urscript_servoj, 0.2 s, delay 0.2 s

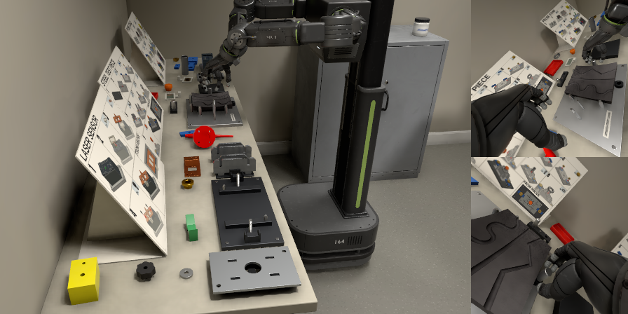R joints 90 17 -109 99 43 -69 98, 553 10 56, 7 2 -100, 100 0 7, 29, tips 12 18 104, 18 60 105, 3 60 105, -10 61 102, -23 62 92. L joints 113 66 -117 99 106 -46 -5, 544 279 171, -4 -7 -100, -83 56 0, 57, tips 13 -5 104, 18 -75 105, 3 -74 105, -10 -75 102, -23 -76 91. Torso joints 690. Base. Camera 672 1728 644, -11 -88 -47, -99 13 0
servoj([1.5758, 0.3053, -1.9072, 1.7198, 0.7560, -1.2061, 1.7035]) # right
rq_move(164) # right
set_thumb([0.012, 0.018, 0.104]) # right
set_index([0.018, 0.060, 0.105]) # right
set_middle([0.003, 0.060, 0.105]) # right
set_ring([-0.010, 0.061, 0.102]) # right
set_little([-0.023, 0.062, 0.092]) # right
servoj([1.9773, 1.1480, -2.0377, 1.7364, 1.8522, -0.8100, -0.0882]) # left
rq_move(74) # left
set_thumb([0.013, -0.005, 0.104]) # left
set_index([0.018, -0.075, 0.105]) # left
set_middle([0.003, -0.074, 0.105]) # left
set_ring([-0.010, -0.075, 0.102]) # left
set_little([-0.023, -0.076, 0.091]) # left
set_torso([0.690])
set_base([0.000, 0.000, 0.0000])

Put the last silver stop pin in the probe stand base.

servoj([1.6144, 0.3177, -1.8772, 1.7434, 0.8033, -1.2318, 1.6759]) # right
set_thumb([0.012, 0.019, 0.105]) # right
set_ring([-0.010, 0.060, 0.102]) # right
set_little([-0.023, 0.062, 0.091]) # right
servoj([1.9788, 0.9190, -2.0842, 1.6590, 1.6153, -0.7487, 0.3697]) # left
rq_move(106) # left
set_thumb([0.013, -0.011, 0.105]) # left
set_index([0.018, -0.070, 0.105]) # left
set_middle([0.003, -0.068, 0.105]) # left
set_ring([-0.010, -0.069, 0.102]) # left
set_little([-0.023, -0.070, 0.092]) # left
set_torso([0.687])
set_base([0.000, 0.000, 0.0001])
